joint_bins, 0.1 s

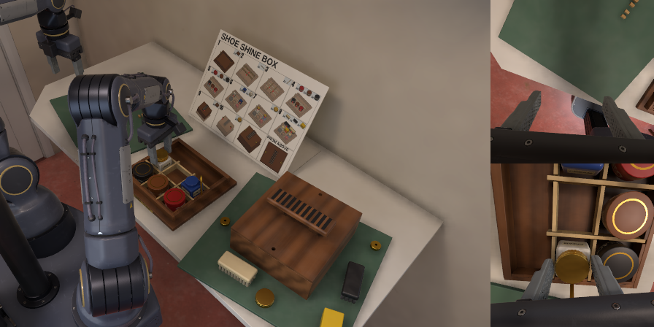R joints -60 54 -29 84 9 59 116, 421 103 964, 0 0 -100, -99 -13 0, 49. L joints -2 0 -21 94 -19 80 -1, 356 407 1119, 0 0 -100, 26 -96 0, 80. Torso joints 530. Base. Camera -108 -627 1825, 55 44 -71, 66 -75 5

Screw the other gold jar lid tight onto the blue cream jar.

126 124 127 128 126 131 128 134 128 128 128 128 128 128 128 186 128 128 128 128
